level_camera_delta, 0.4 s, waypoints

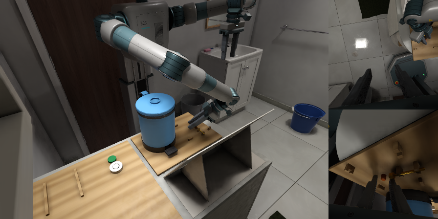R 116 623 763, -70 71 9, -13 0 -99, 30. L 330 308 951, 0 100 -1, -84 -1 -54, 60. Base. Camera 655, -3 56 83, 100 5 0

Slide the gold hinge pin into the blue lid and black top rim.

R500502500501500500500 L500500500500500500500 B500500500
